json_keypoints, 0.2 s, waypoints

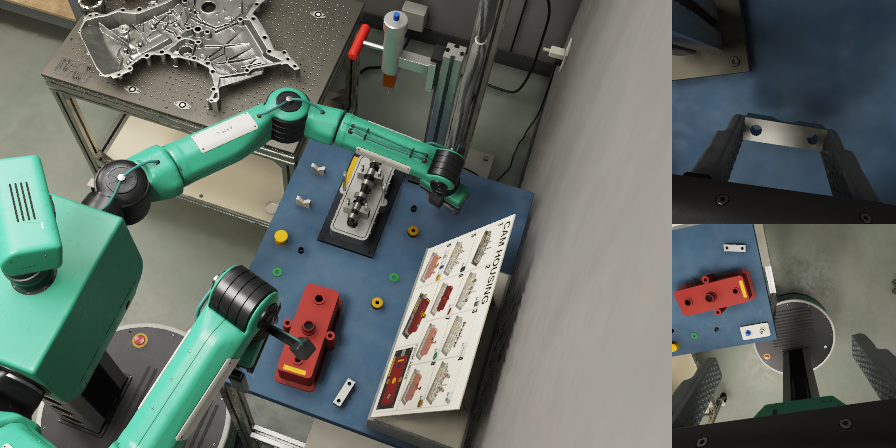R 502 -17 523, 0 0 -100, 0 -100 0, 110. L 683 633 47, 6 20 -98, 96 -29 1, 63. Base. Camera 747 -351 1672, -16 45 -88, 94 34 1
{"right": {"points": [502.1, -17.1, 643.1, 501.7, 47.6, 523.0, 501.7, -82.4, 523.3]}, "left": {"points": [675.0, 609.2, 164.6, 722.6, 621.0, 47.4, 643.0, 644.7, 46.9]}, "base": [0.0, 0.0, 0.000]}

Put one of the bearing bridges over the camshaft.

{"right": {"points": [500.6, -17.6, 643.6, 500.6, 47.1, 523.5, 500.6, -82.9, 523.8]}, "left": {"points": [633.9, 609.2, 202.2, 675.6, 625.0, 85.0, 604.3, 641.5, 84.7]}}
